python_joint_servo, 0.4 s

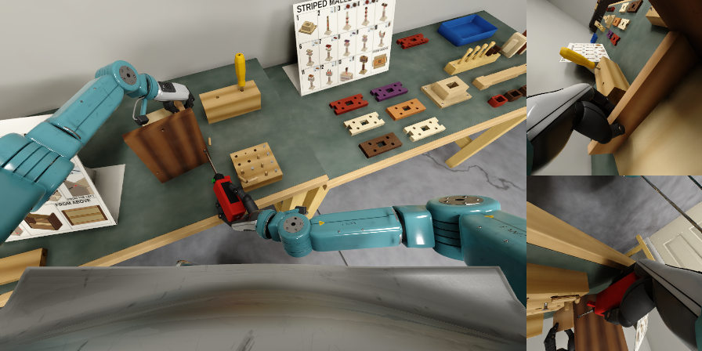R joints 41 23 -101 101 -32 -31 -52, 355 89 852, 84 54 -1, -38 59 -71, 36, tips 5 22 123, 21 70 125, 5 76 126. L joints 55 27 -46 48 73 -48 -65, 639 259 863, 25 14 -96, -51 86 -1, 11, tips 14 -35 124, 21 -60 125, 6 -61 125. Torso joints 372. Base. Head 0 62. Camera 112 0 1409, 47 0 -88, 0 -100 0
right.servo_j([0.716, 0.393, -1.755, 1.757, -0.563, -0.538, -0.910])
right.gripper.move(0.036)
right.move_thumb(0.005, 0.022, 0.123)
right.move_index(0.021, 0.070, 0.125)
right.move_middle(0.005, 0.076, 0.126)
left.servo_j([0.957, 0.464, -0.799, 0.844, 1.277, -0.836, -1.129])
left.gripper.move(0.011)
left.move_thumb(0.014, -0.035, 0.124)
left.move_index(0.021, -0.060, 0.125)
left.move_middle(0.006, -0.061, 0.125)
torso.move(0.372)
base.move(0.000, 0.000, 0.000)
head.move(-0.001, 1.081)

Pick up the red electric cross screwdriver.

right.servo_j([0.724, 0.385, -1.742, 1.743, -0.560, -0.525, -0.901])
right.gripper.move(0.021)
right.move_thumb(0.018, 0.057, 0.111)
right.move_index(0.020, 0.047, 0.118)
right.move_middle(0.005, 0.060, 0.121)
left.servo_j([0.949, 0.467, -0.804, 0.861, 1.276, -0.847, -1.117])
left.gripper.move(0.000)
left.move_thumb(0.022, -0.078, 0.098)
left.move_index(0.020, -0.030, 0.109)
left.move_middle(0.005, -0.044, 0.117)
